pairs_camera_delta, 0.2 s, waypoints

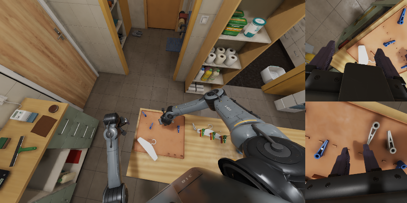R 95 182 960, -5 23 97, 94 -32 13, 33. L -232 186 767, 0 41 91, 86 -46 21, 94. Base. Camera 1042, 0 -41 -91

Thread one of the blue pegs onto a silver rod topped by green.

R: position x=-58 y=-17 z=+14 rotation rx=+0.0 ry=-3.3 rz=-6.2 | L: position x=+0 y=+0 z=+0 rotation rx=+0.0 ry=+0.1 rz=+0.0 | base forward=+0 left=+0 turn_left=+0.0
